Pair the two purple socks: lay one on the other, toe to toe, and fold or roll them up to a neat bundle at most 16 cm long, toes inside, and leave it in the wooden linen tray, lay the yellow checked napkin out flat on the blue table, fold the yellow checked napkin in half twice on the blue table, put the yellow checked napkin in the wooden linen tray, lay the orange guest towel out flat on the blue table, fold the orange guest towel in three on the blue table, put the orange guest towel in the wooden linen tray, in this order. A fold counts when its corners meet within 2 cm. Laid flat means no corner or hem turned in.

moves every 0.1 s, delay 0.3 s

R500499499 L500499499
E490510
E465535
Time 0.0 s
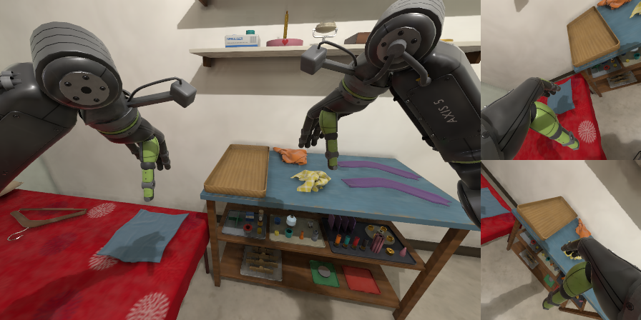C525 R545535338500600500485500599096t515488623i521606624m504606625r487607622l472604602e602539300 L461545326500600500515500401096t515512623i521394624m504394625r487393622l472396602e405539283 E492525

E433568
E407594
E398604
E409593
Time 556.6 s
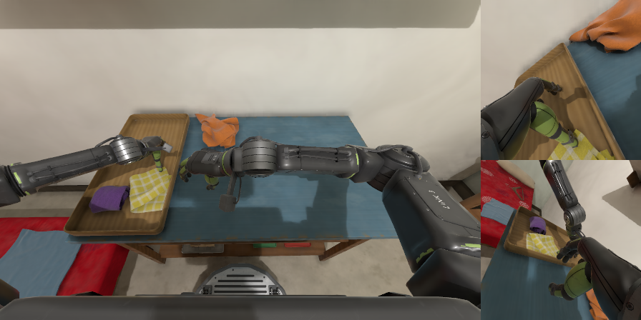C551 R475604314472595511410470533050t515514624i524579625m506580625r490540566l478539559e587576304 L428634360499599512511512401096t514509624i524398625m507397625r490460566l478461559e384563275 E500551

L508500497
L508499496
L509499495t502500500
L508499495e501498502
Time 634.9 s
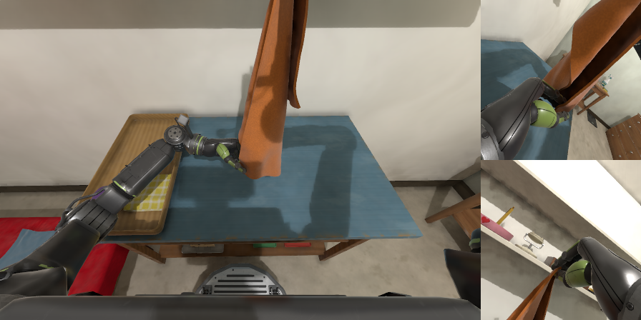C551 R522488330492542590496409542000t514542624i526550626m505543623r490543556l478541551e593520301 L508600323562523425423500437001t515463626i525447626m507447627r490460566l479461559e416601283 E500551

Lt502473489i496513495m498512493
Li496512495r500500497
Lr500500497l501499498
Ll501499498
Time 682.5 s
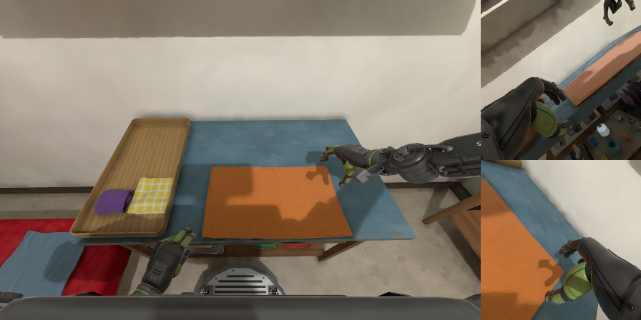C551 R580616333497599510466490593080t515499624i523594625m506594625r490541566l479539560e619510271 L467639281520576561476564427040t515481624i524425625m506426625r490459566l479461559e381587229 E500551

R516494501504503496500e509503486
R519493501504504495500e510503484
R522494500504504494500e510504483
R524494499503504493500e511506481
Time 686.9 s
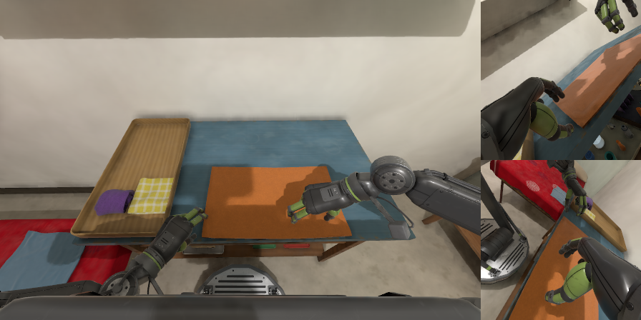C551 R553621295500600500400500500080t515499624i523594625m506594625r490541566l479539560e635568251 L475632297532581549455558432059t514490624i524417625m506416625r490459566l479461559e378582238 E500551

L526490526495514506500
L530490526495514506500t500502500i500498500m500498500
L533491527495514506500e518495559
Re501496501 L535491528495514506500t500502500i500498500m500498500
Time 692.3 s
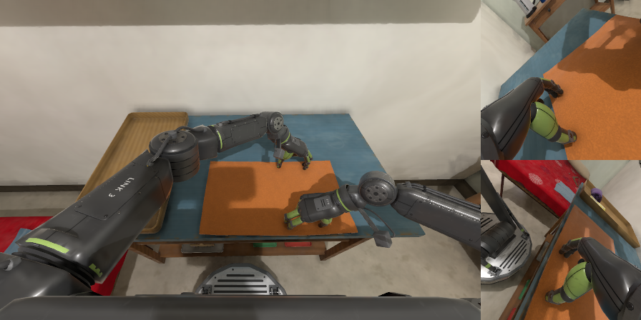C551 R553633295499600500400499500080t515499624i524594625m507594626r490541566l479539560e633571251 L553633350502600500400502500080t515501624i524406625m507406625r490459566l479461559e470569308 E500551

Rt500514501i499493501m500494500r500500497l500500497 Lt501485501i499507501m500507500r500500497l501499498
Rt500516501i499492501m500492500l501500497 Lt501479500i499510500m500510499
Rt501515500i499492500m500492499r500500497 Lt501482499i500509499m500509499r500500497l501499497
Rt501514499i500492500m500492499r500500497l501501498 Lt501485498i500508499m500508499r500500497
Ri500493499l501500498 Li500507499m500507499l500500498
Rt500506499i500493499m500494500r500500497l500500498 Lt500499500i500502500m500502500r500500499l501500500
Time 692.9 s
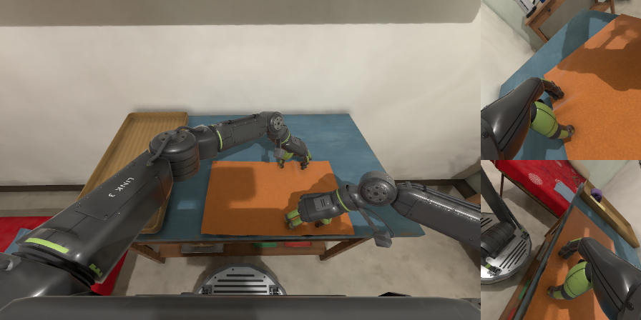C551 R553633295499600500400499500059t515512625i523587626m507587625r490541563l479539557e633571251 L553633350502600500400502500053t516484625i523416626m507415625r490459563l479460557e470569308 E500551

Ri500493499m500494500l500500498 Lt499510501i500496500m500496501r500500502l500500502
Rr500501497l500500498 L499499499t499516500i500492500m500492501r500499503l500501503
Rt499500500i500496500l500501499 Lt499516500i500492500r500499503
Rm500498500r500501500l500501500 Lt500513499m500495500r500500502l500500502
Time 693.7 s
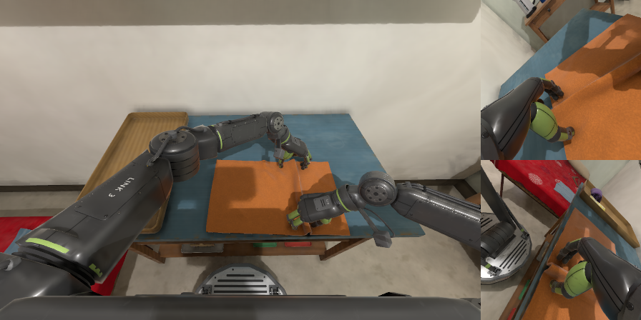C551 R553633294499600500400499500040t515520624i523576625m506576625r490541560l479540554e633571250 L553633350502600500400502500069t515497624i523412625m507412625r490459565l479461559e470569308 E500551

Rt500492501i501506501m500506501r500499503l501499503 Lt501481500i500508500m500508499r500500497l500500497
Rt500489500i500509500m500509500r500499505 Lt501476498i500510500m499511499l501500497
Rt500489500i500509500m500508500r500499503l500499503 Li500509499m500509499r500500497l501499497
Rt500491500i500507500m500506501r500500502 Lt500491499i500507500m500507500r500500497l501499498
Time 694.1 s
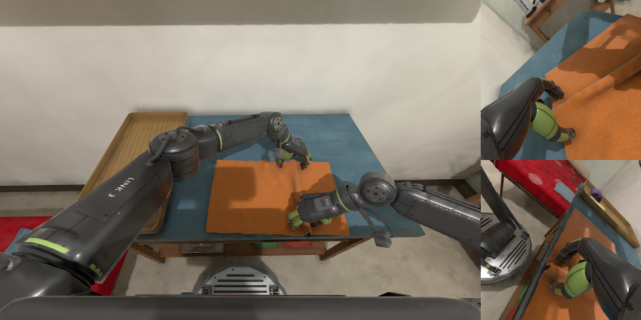C551 R553633294499600500400499500044t515518624i524577625m507578625r490541562l479540556e633571251 L553633350502600500400502500058t515489624i523416625m507415625r490460565l479461558e470569308 E500551

Rt500493500i500505500m500504501 Lt500499500i500505500m500505500l500500498
Lt500502500r500500497l500500498
Rt500499500 Lt500502501i500502500
Rt500510500i500497500m500497499r500500499 Lt500505501i500499500m500499501r500499500l500499500
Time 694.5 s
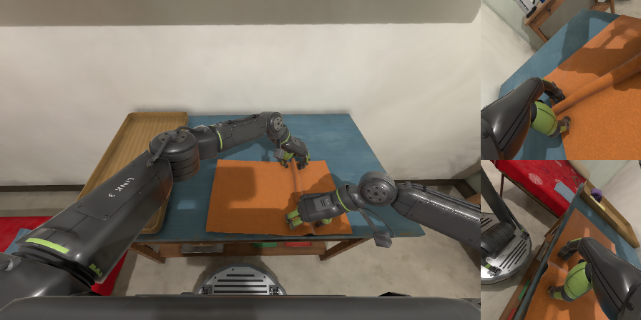C551 R553633294499600500400499500063t515508624i524586626m507586626r490540566l479539559e633571250 L553633350502600500400502500033t516474623i523426625m506425624r490460561l479460555e470569308 E500551

Rt501518499i500492500m500492499r500500497l501501498 Lt499510501i500494500m500494501r500500502l501501502
Rt501524498i499489500m499489499 Lt500513501i500491500m500491501r500500506l500501505
Ri499490500m500490499r500500497l501501497 Lt500513500i500491500m500491500
R499500499500500501500t500509498i500492499m500493499r500500497 L499499499t500510500i500495500m500493500
Rt500502500i500494500m500495500l500500498 Lt500508500l500500502
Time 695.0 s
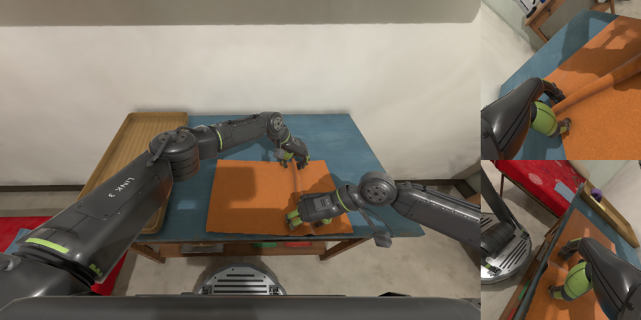C551 R553633294499600500400499500050t515517624i524583625m507582625r490540564l479539558e633571250 L553633350502600500400502500041t515480624i523424625m506423625r490460561l479461555e470569308 E500551

Rt500498501r500500497l500500498 Lr500500501
Rt500497501i500498500 Lt500499500
R500499499t500494501i500501500m500502501r499500500l501500500 Lt500490500i500504500m500503500r500500499l500500499
Rt499490501i501503500m500504501r500500502l500500502 Lt501482499i500507500m500507500r500500497l501500497
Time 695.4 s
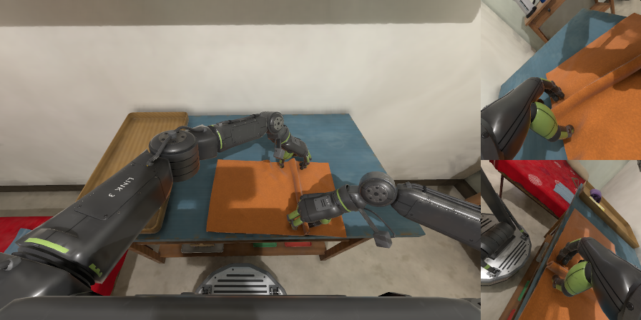C551 R553633294498600499400498500028t516530622i523574625m506572624r490540561l479540555e633571250 L553633350502600500400502500060t515491624i523417625m506415625r490460566l479461559e470569308 E500551

Rt499488501i501505500m500506501r500500506 Lt501477497i499510500m500510499
Rt499492501i501502500m500503500 Lt501480496i499510499m500510498r500500497l501499497
Rt500494501m500502500l500500502 L499499499t501486497i500510499m500509498r500500497l501500497
Rt500499500l500499503 L499498499t500495499m500506499
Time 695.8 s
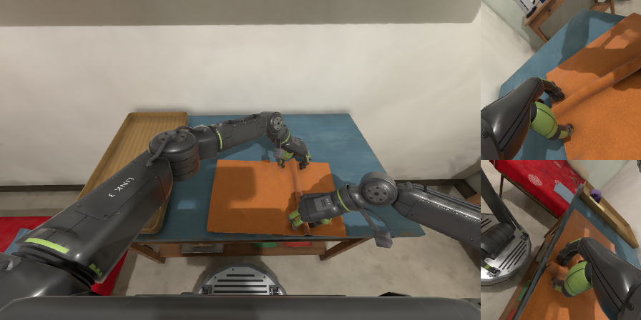C551 R553633294498600499400498500036t515523624i523575625m506574625r490540561l479540556e633571250 L553633350502600500400502500044t515480624i523422625m506420625r490460564l479461558e470569308 E500551

R499499499t501506500i499498500m500497500 Lt500502502m500503501r500500497l500500498
Rt501513498i499495499m500494499r500500497l500500499 Lt499514503i501496501m500499502r500500505l500500504
Rt502519496i499492499m500491498l501500497 L499498499500500499500t499513503m500498502l499499504
R499499500t501519496i499490499m500491498r500500497l501501497 Lt499507502i500498501m500500501r500499504
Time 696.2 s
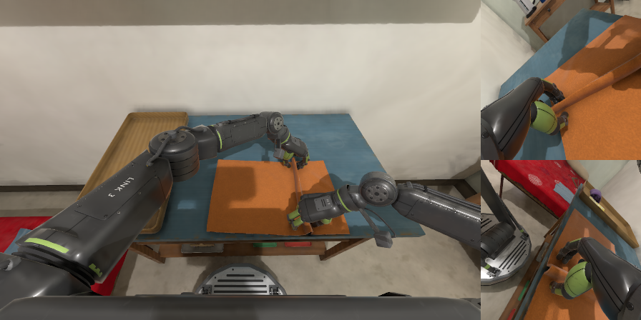C551 R553633294498600500400498500043t515518624i524577625m506577625r490540566l479539559e633571250 L553633350502600500400502500018t516464621i523433624m506430623r490460561l480461555e470569308 E500551

Rt501514496i500492499m500493498r500500497l501501498 Li500499500m500499500r500500502l500500502
Rt500509498i500493499m500494499r500500497l501501498 Lt500493499i499503499m500502499r500500499l500501501
Ri500494499m500495499l500500498 Lt501486497i499506499m500506499r500500497l500500498
Rt500504500m500496500r500500497l500500498 Lt502480494i499510498m500509497l501500497
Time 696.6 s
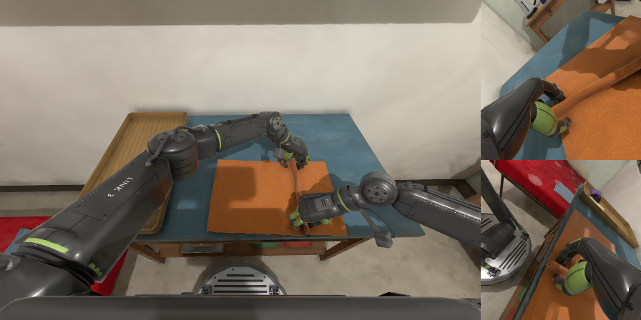C551 R553633294498600499400498500014t516538621i523567624m506567623r490540562l479539556e633571250 L553633350503600500400503500032t515476624i524429625m506429625r490459565l478460558e469569308 E500551

Rt500505499i500496499m500496499l500500498 Lt502484495m500508498r500500497
Ri500495499m500495499r500501497l500501498 Lt501490497i500507499m500506499r500500497l501499498
Rt500506498i499494499m500494499 Ll500500498
Rt500507498i499494499l500501499 Lt500494498i500505499m500504499r500500497l500500498
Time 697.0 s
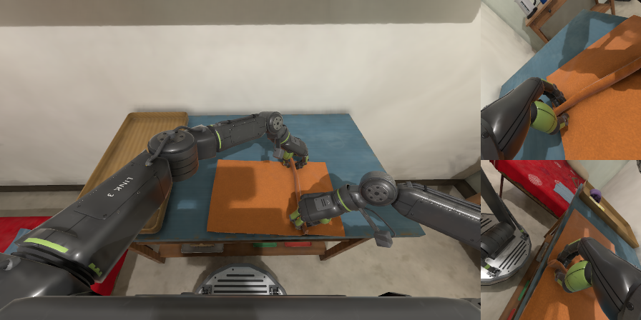C551 R553633294498600499400498500005t516543620i523563624m506562623r490540559l479540553e633571250 L553633350502600500400502500008t516460621i523437624m506436623r490460563l479461557e469569308 E500551

Ri499494498m499494498r499501499l500501499 Lt500492498i499506499m500505499l500500498
R499499499t500509497i500493498m499494498 Lr500499497l500499498
R499498499r500501499 L499498499t500491497i499507498l500499498
Rr500502499 Lt501490497i499508498m499506498l500499498
Rt501510496i499493498m500493497 L499498500501500501500r499499499
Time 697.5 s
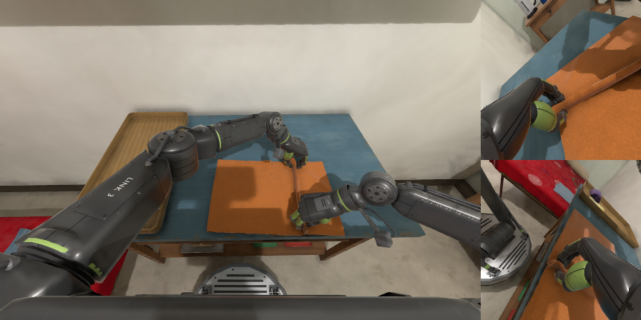C551 R553633294498600499400498500003t516543621i523562624m506561624r490542556l478542551e633571250 L553633350503600500400503500004t516458621i523438625m506440624r490460559l479460553e469569308 E500551

Li499509498r499499499l500499499
L499498499500500500500t501489496m500507498
Ri499492498 Li499510497r500499499
Lt501488495m500507497
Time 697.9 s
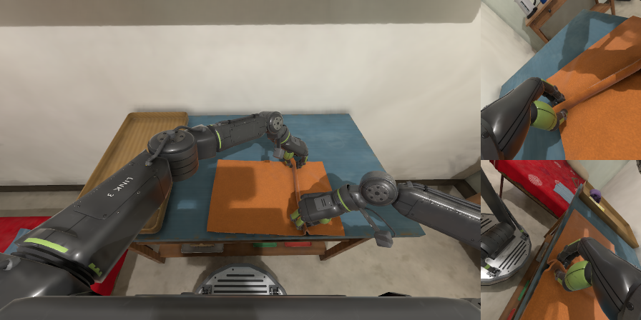C551 R553633294498600500400498500003t516543621i524561624m506560624r490543556l478542551e633571250 L553633350502600500400502500003t516458622i523439625m506440624r490458557l478459551e470569308 E500551

Lm500507497r500499499
hold
hold
L499499498m499507497
R498499498 L499498497
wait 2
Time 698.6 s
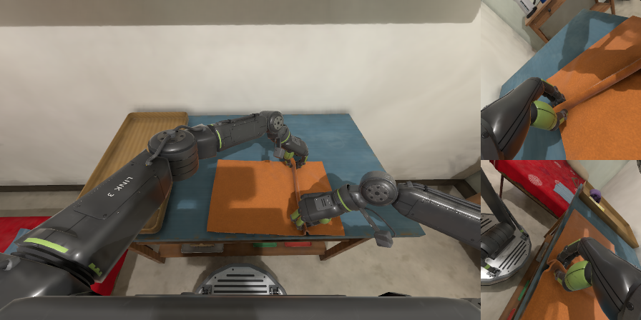C551 R553633294498600499400498500003t517542621i524561625m506560624r490543556l478542551e633571250 L553632350502600500400502500003t517458622i523439625m507441624r490457556l478458551e469569308 E500551

Li499510497
hold
R498496499500500499500 L498497499
R494492499500500498500 L494492499500500499500t500487495
R490488500501500497500 L490487499500500498500
R488485500501500497500 L488485499500500498500
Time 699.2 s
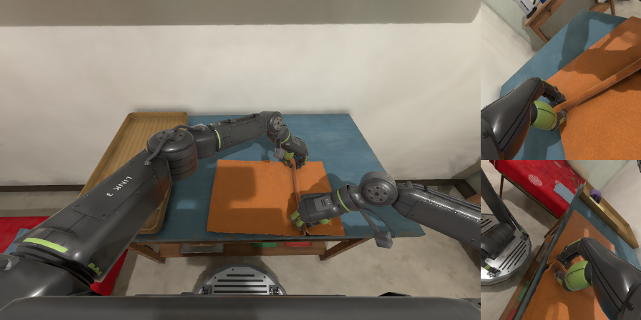C551 R552632294498600499400498500003t517542621i524561625m506560624r490543556l478542551e633571250 L552632350502600500400502500003t517458622i524440625m506441624r490457556l478458551e468568309 E500551

R486483500500500497500 L487483499500500498500
R485482500500500497500 L486481500500500498500
R484481500500500497500 L485480500500501498500
R484481500500501497500 L485481499500501498500
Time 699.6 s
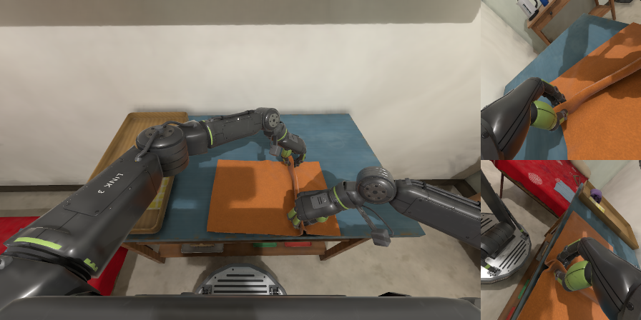C551 R549627294502600500400502500003t517542621i524561625m506560624r490543556l478542551e632573254 L549627349504600500400504500003t517458622i524439626m506441624r490457556l478458551e461566311 E500551

R483481500500501497500 L483481499500500498500
R481480500500500496500 L481480500500500497500
R479479500500500495500 L480479500500500495500e475492501
R476477499500500495500m500493498 L478478500500501495500
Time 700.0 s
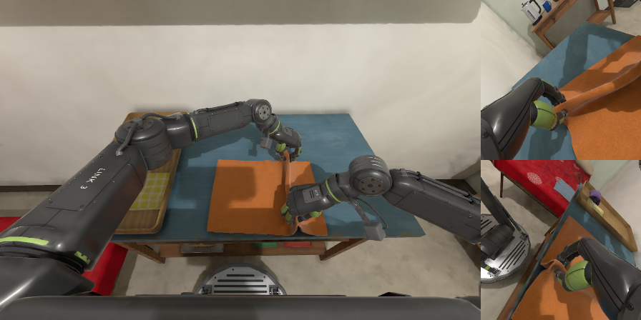C551 R543620295507600500400507501003t516542621i524561625m506560624r490543556l478542551e628577262 L543619350507600501400507501003t517458622i524439626m506441624r490457556l478458551e452563312 E500551

R475477500500500495500 L476478500499501495500i498510496m500508497
R475480500500500495500t501511496 L475480500499500495500
R475483500500501496500t500512496m499493497 L476483500500500496500
R475488500500501496500i499492498 L476487500500501496500
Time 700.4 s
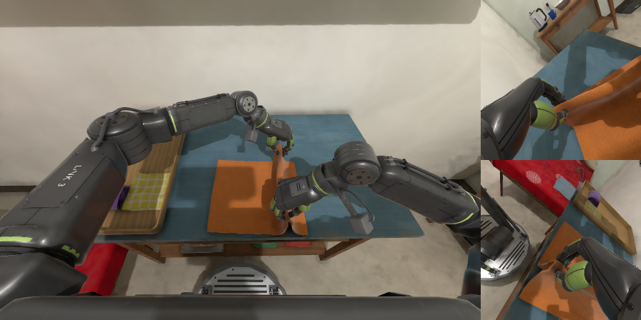C551 R534611295513599500401513501003t517542622i524561625m506559624r490543556l478542551e618581277 L535611350513599501401513501003t517458622i524439626m506441625r490457556l478458551e440561312 E500551

R476493500500500495500 L477492500500501495500
R476498500500500494500t501513495m500492497 L477498500500500494500
R476501500500500494500i498491497 L477502500500500494500
R477503500501500495500 L478504501500501494500e481510492
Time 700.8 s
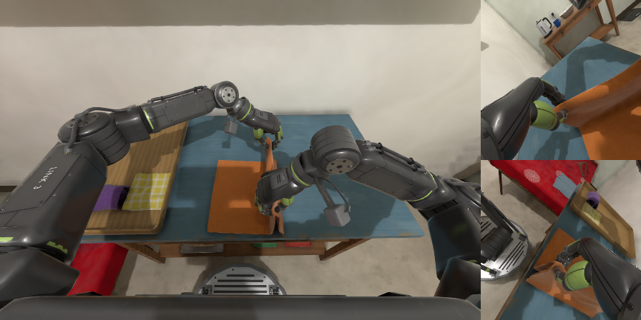C551 R524605295520598500402520502003t516542622i524561625m506559624r490543556l478542551e605581291 L525605350520598500402520502003t517458622i523439625m507441625r490457556l478458551e429562310 E500551

R477505499501500495500 L478505501500501494500
R477506499500500494500 L479506500500500495500
R478507500500500494500 L479507499499500495500m499508496
R478508500501501495500 L479509500499501494500
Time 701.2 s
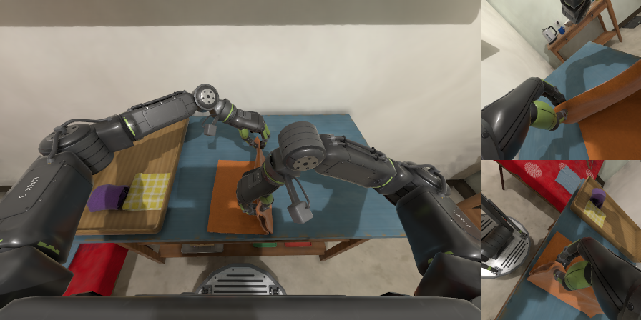C551 R514606295528596500404528502003t516541622i523560625m507558625r490543556l478542551e591581299 L516606351529596501404529503003t517458622i523439625m507441625r490457556l478458551e421566306 E500551

R479510500501501495500 L479511501500501494500
R479512500500500494500 L480512500500500494500
R479515500500500494500e474496507 L480515499500500494500
R479518500500500495500e477490508 L480519500500500495500
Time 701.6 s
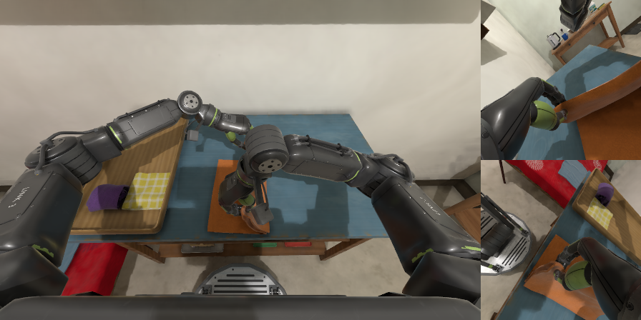C551 R504610296538593500407538503003t516541623i523560625m507558624r490543556l478542551e578582304 L506610351538593500408538503003t517458622i523439625m507441625r490457556l478458551e414572301 E500551

R480520500501500495500 L480521500500500495500
R481521500501500495500t501515494 L482521499500500494500
R483519499500500495500 L484519499500501494500
R486516499500500495500 L487516500500501495500
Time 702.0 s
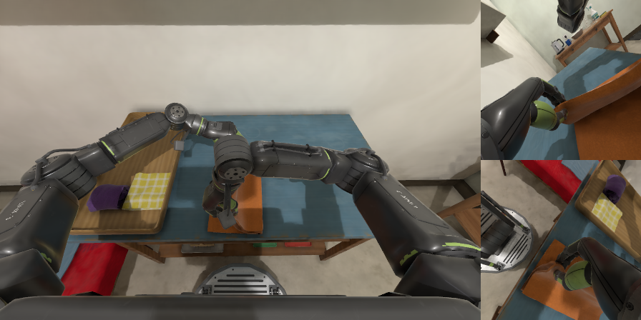C551 R495618296546589500411546503003t516541623i523560625m507558624r490543556l478542551e567580307 L497618352546589500411546503002t517457622i523439625m507441625r490457556l478458551e411580295 E500551

R490511499501500496500i499491497 L491511500500500496500
hold
L500500499
L502499499501500500500
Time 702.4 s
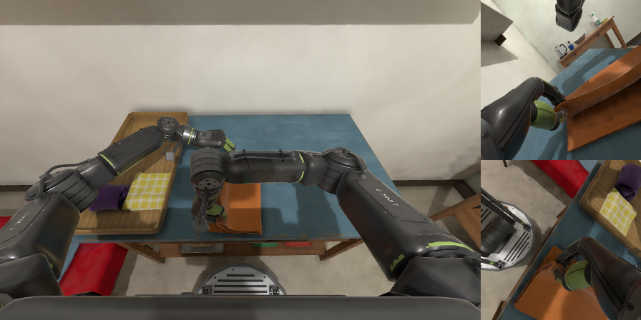C551 R489625296553585500415553503003t516541623i523560625m507558624r490543556l478542551e558581307 L492625352553585500415553504002t517457622i523439625m507441625r490457556l478458551e411586292 E500551

L501499499e500497502
hold
hold
hold
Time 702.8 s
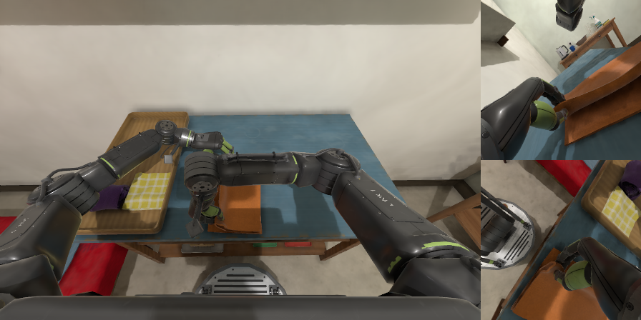C551 R489625296553585500415553503003t516541623i523560625m507558624r490543556l478542551e557581307 L491626352553585500415553504002t517457622i523439625m507441625r490457556l478458551e410586292 E500551

L501499499
hold
R502499499 L503499499
hold
R502499499
hold
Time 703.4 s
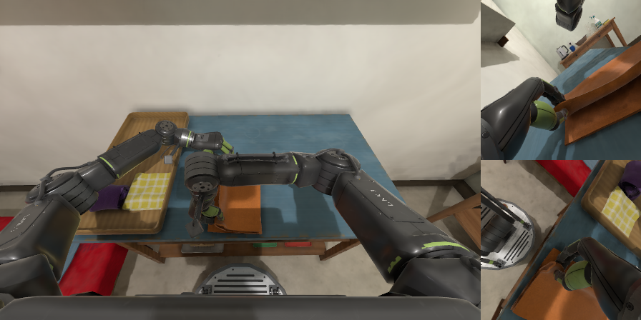C551 R489625296553585500415553503003t516541623i523560625m507558624r490543556l478542551e558582307 L491626352553585500415553504002t517457622i523439625m507441625r490457556l478458551e410585292 E500551

hold
hold
R499501499500500498500 L499501499500500498500
R498504499500500496500 L498504499500500496500
R497506499500500495500 L497507499500500495500
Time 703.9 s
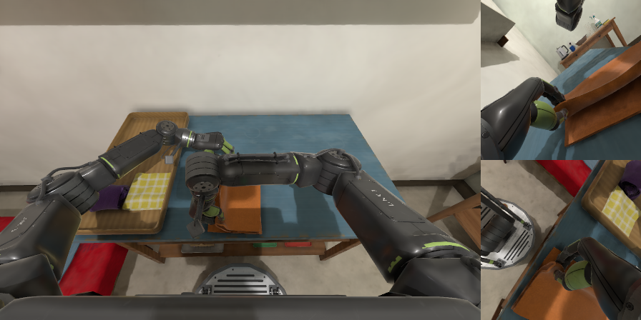C551 R489625296553585500415553503003t516541623i523560625m507558624r490543556l478542551e558582307 L492626352553585500415553504002t517457622i523439625m507441625r490457556l478458551e410585292 E500551

R496506499500500495500 L496508500500500495500
R496506498500500496500e488495502 L496508499500500496500
R496506498500500496500 L497507499500500496500
R497505499500500496500e489492502 L497507499500500495500
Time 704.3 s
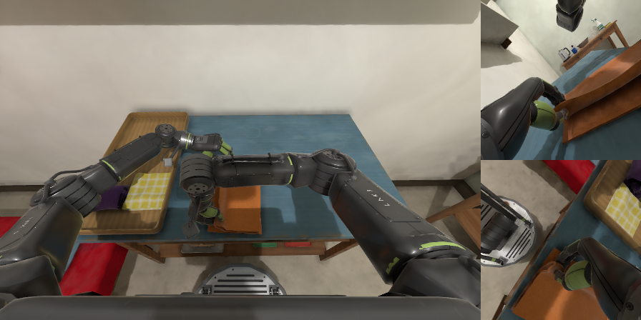C551 R488628296558582500418558503003t516541623i523560625m507558624r490543556l478542551e553582306 L491628352558581500419558504002t517457622i523439625m507441625r490457556l478458551e412589290 E500551

R498503499500500496500 L497505500500500496500
R499501500 L499503499500500498500
Re497496501
hold
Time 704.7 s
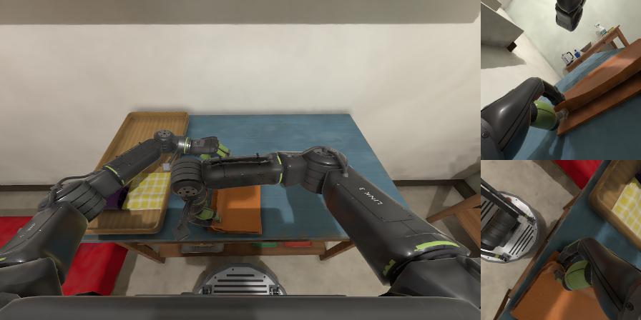C551 R487630296563578500422563503003t516541623i523560625m507558624r490543556l478542551e549578307 L489631352564577500423564503002t517457622i523439625m507441625r490457556l478458551e413592289 E500551

R501499499
hold
hold
hold
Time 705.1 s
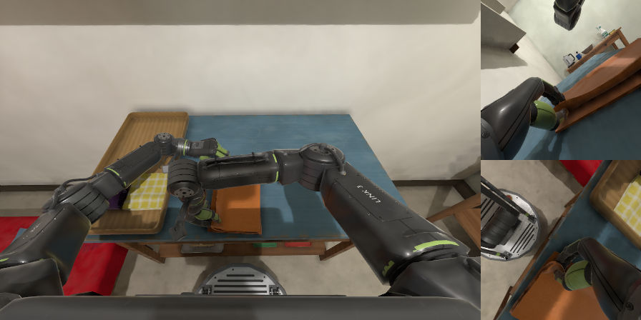C551 R486630296564577500423564503003t516541623i523560625m507558624r490543556l478542551e548578307 L489632352564576500424564503002t517457622i523439625m507441625r490457556l478458551e414592289 E500551

R501498500t501513495i499492497r500500501 L500497499t500489496i499510497m499507497r500500501
R501497500t500503499i500498499m499499499r500499502l501498502 L500496499t499500499i500504498m499501498r500501504l501502502
R500496500t499491501i500505500m500506500r500498505l501497505 L501495499t499511502i500497500m500495500r500502508l501503505
R500496499t499488502m500507501r500497508l501498508 L501495499t498514502i500496500m500494500r500501506l501502508
R500496499t499479501i500513500m500515500l500499506 L500495500t499522502i500487500m500486501l500501506
R500496499t499490501i500506501m500506501r500499505 L500496500t499511501i500494500m500494500r500500502
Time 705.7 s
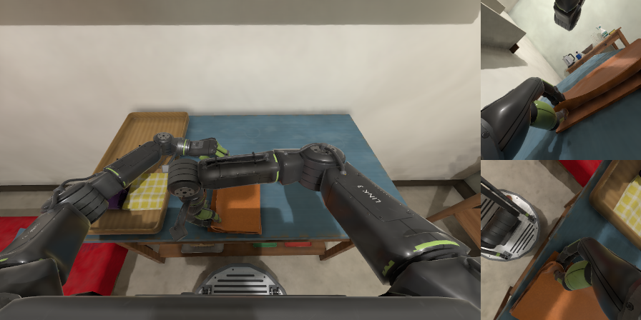C551 R486630296564577500423564503006t516539623i523561625m506560624r490542558l479540553e548577308 L489631352564577500423564503006t516460622i523439625m506439624r490459560l479460553e413592289 E500551

R499497499t500492500i500507500m500506500l500500501 L499497499t500508500i500494500m500494500r500500502
R497498499 L497499499
R494499499500500499500t500498500 L494499499t500504500r500501501
R492499499m500501500 L492499499t500504501i500499500m500499500r500501501
